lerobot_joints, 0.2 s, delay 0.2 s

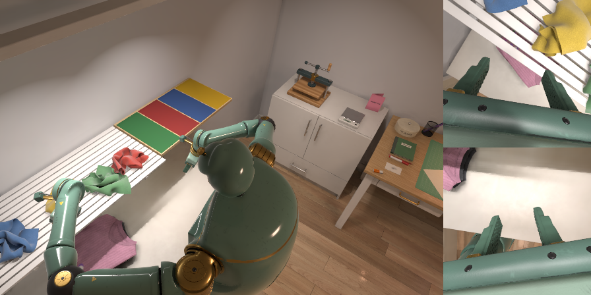R joints 22 73 -36 132 82 -89 68, 360 -322 1182, 34 5 -94, 17 -99 1, 49. L joints 91 36 -88 89 102 -100 97, 564 202 1297, 36 7 -93, 20 -98 0, 80. Torso joints 595. Base. Camera -129 545 2302, 25 -66 -70, -90 -42 8
{"right_j1.pos": 21.6, "right_j2.pos": 73.5, "right_j3.pos": -36.1, "right_j4.pos": 131.9, "right_j5.pos": 81.9, "right_j6.pos": -89.3, "right_j7.pos": 68.2, "right_grip.pos": 45, "left_j1.pos": 90.8, "left_j2.pos": 35.6, "left_j3.pos": -87.9, "left_j4.pos": 88.7, "left_j5.pos": 101.8, "left_j6.pos": -100.1, "left_j7.pos": 96.5, "left_grip.pos": 72, "t1.pos": 595.2, "forward.pos": 0.0, "left.pos": 0.0, "turn_left.pos": 0.0}

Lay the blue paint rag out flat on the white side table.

{"right_j1.pos": 21.7, "right_j2.pos": 73.5, "right_j3.pos": -36.1, "right_j4.pos": 131.9, "right_j5.pos": 82.1, "right_j6.pos": -89.4, "right_j7.pos": 68.2, "right_grip.pos": 45, "left_j1.pos": 89.0, "left_j2.pos": 28.4, "left_j3.pos": -85.3, "left_j4.pos": 65.3, "left_j5.pos": 98.5, "left_j6.pos": -96.1, "left_j7.pos": 84.2, "left_grip.pos": 81, "t1.pos": 595.2, "forward.pos": 0.0, "left.pos": 0.1, "turn_left.pos": 0.0}
